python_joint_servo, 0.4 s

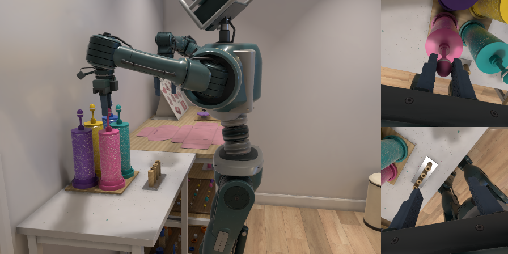R joints 108 52 -83 137 -67 96 -52, 278 -162 344, 0 1 -100, -65 -76 0, 70. L joints 107 23 -100 96 -75 86 -109, 448 59 303, 0 0 -100, 0 -100 0, 23. Torso joints 493. Base. Camera -74 1303 587, 16 -95 -25, -99 -17 0
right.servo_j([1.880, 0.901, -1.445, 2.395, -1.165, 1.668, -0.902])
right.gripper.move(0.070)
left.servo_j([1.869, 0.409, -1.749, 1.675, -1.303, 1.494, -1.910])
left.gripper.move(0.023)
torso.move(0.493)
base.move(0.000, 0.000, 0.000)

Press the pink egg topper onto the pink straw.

left.servo_j([1.849, 0.410, -1.760, 1.680, -1.324, 1.474, -1.907])
left.gripper.move(0.011)
